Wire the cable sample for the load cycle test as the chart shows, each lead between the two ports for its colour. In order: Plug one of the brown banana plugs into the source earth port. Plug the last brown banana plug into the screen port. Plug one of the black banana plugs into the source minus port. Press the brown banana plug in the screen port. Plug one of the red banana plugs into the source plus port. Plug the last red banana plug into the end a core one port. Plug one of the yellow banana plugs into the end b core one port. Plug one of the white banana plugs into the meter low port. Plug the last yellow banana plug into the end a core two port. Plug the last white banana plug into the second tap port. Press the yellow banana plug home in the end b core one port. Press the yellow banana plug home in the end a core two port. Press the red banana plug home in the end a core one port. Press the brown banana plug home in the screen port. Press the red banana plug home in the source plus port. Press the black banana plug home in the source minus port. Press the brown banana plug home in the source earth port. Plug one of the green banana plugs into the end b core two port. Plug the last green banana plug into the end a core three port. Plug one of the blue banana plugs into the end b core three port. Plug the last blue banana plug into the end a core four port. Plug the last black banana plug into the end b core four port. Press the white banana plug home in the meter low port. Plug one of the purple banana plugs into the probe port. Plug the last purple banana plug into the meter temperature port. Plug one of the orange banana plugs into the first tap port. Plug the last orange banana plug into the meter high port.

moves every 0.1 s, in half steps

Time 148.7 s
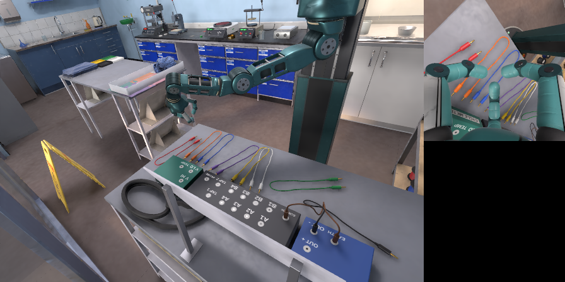C537 R456631472537586534590475465024t500479636i518510637m483510637e514587459

R500542500e500536500
R500540500e498534498
R500534500e500532500
R500528500500500500500e498530500
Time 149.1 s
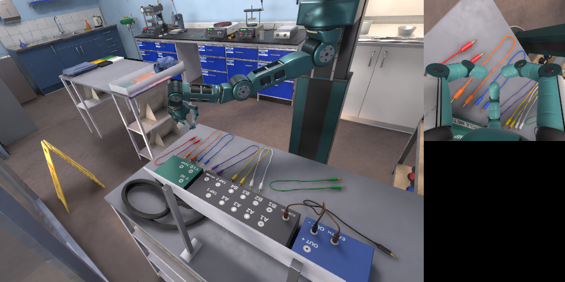C537 R456639472537586534590475465024t500479636i518510637m483510637e514594459

R500532498e498534500
R500538498e500540500
R500540500e500540500
R500540500e500538500
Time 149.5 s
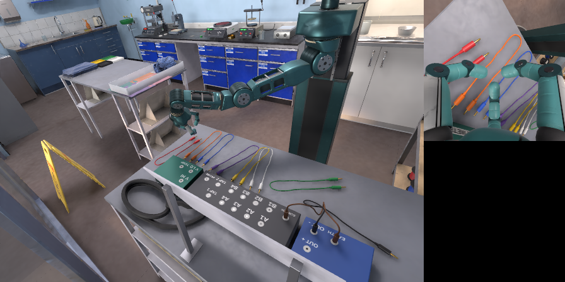C537 R456648472537586534590475465024t500479636i518510637m483510637e514602459

R500538500e500538500
R500536500e500538500
R500536500e500538500
R500536500e500538500
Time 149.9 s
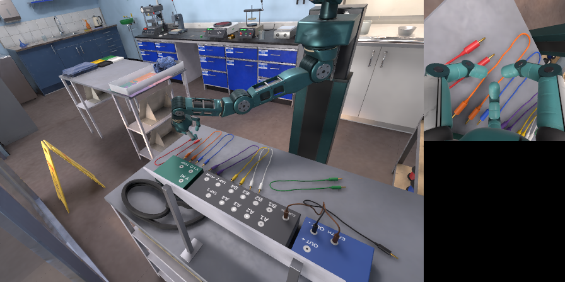C537 R456656472537586534590475465024t500479636i518510637m483510637e514610459

R500536500e500538500
R500526500e498534500
R500512500e498520500
hold
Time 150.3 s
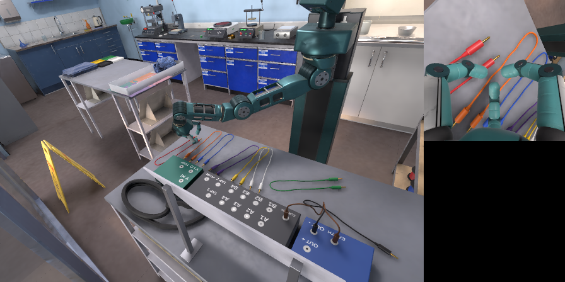C537 R456661472537586534590475465024t500479636i518510637m483510637e514617459

R502500500
hold
hold
R502512500498502498500
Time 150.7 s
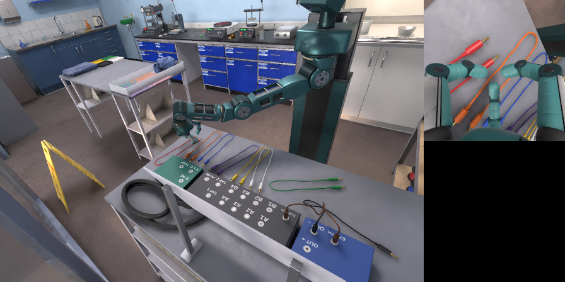C537 R456661472537586534590475465024t500479636i518510637m483510637e514618459

R506524502496502496500
R508528505494504494500
R506528504494504496500
R500522504496502498500
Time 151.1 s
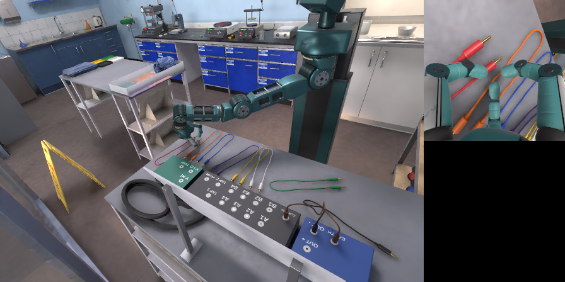C537 R457666472541586530588470464024t500479636i518510637m483510637e514617460

R500518504
R498512504t500500501
R498512504t500499502
R496512504t500498503
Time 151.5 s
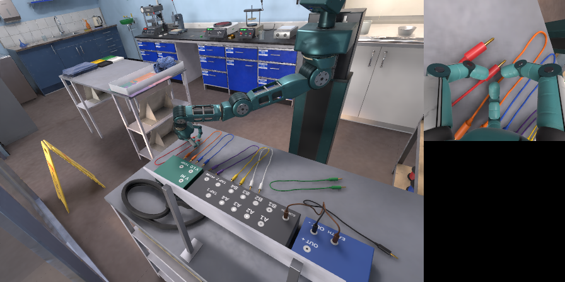C537 R457669474542586530588470464024t500480636i518510637m483510637e513615461

R496510504
hold
Rt500498501
R500504500
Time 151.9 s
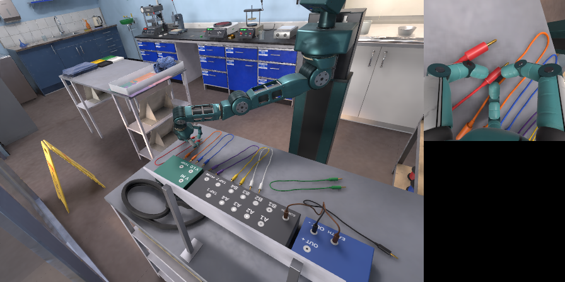C537 R456669474542586530588470464023t500481636i518510637m483510637e513613461

hold
Rt500502501i497498500m503498500
R500506500t500504501i495497500m505497500
R500508500t500505500
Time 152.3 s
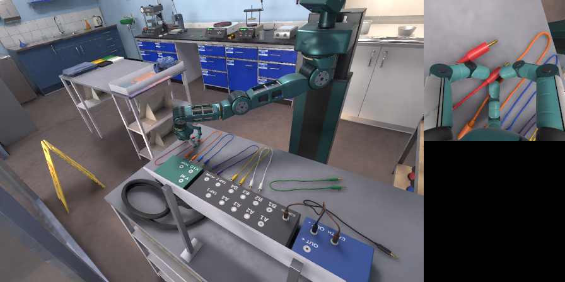C537 R456670474541586530588470464017t500484637i515509637m486508637e513613461

Rt500505500i495497499m505497499
Rt500500499i498499499m502499499
Rt500502498i495497497m505497497
Rt500503498i495497497
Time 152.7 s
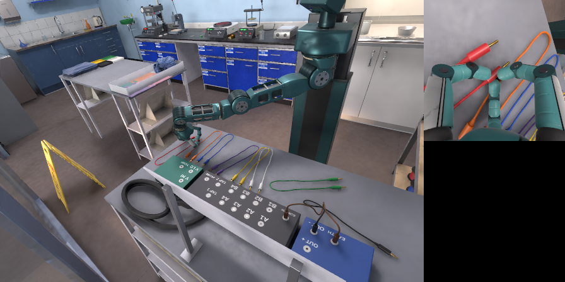C537 R456670474541586530588470464012t500485636i512507635m488507637e513612461

Rm505497497
hold
hold
hold
hold
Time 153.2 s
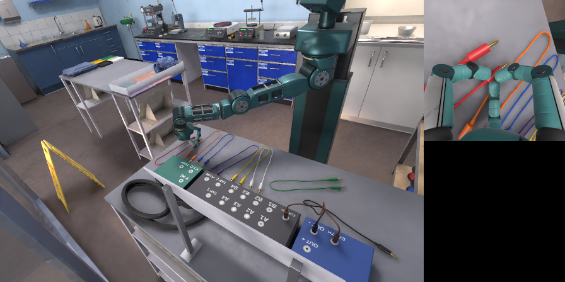C537 R456670474541586530588470464009t500485636i509505634m488507637e513612461

R502498500
R502490500
R500482500
R502478500i500500501m504498498
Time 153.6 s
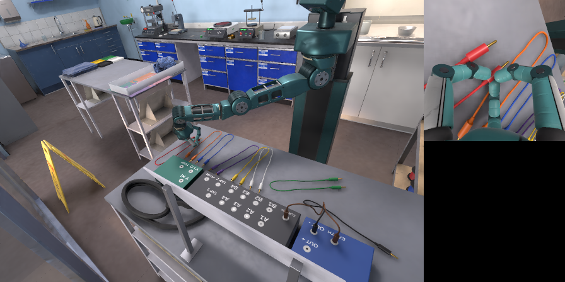C537 R456669474542586530588470464009t500485636i508505633m488507637e513613461

R502474500
R502474500
R498480500
hold
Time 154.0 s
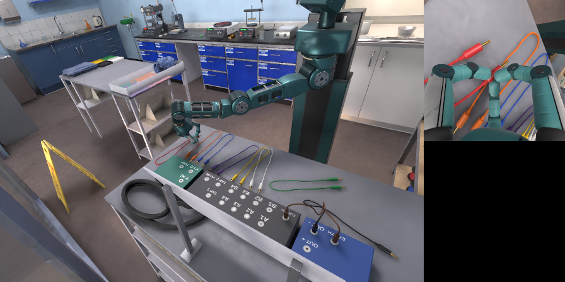C537 R456663474542586530588470464009t500485637i508505634m488507637e513612461

hold
hold
R502498500
R502494500e500496500
